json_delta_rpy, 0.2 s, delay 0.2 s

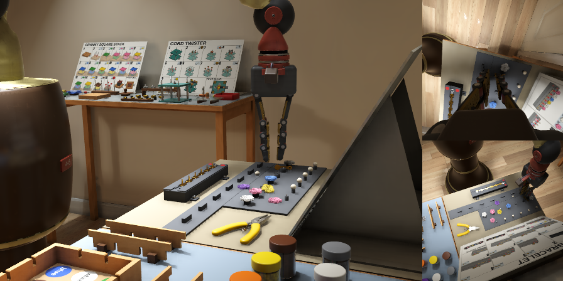R 670 -29 46, 0 0 -100, 100 -4 0, 15. Camera 636 -1063 287, -9 97 -21, 100 9 -2

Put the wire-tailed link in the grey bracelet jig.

{"arm": {"position": {"x": -0.2, "y": 0.1, "z": -3.1}}}
